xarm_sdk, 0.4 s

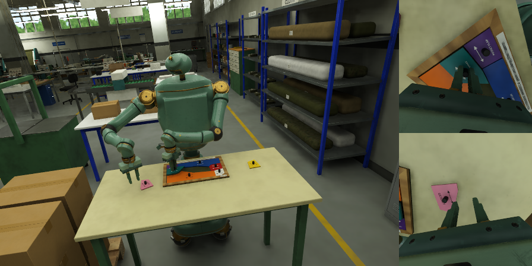R 428 -353 59, -1 0 -100, 48 -87 0, 34. L 322 -132 32, 0 0 -100, -68 74 0, 13. Base. Camera 1559 -68 768, -92 9 -39, 13 99 -9
right.set_servo_cartesian([427.5, -352.6, 59.2, -179.7, 0.2, 29.0])
right.set_gripper_position(260)
left.set_servo_cartesian([322.0, -132.3, 31.7, -179.9, 0.2, -137.4])
left.set_gripper_position(99)
base.move(0.0, 0.0, 0.0)

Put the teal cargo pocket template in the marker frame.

right.set_servo_cartesian([427.4, -352.3, 59.3, -179.7, 0.2, 29.0])
left.set_servo_cartesian([321.5, -133.2, 22.5, -179.9, 0.2, -137.4])
left.set_gripper_position(0)
base.move(0.2, 0.0, 0.0)
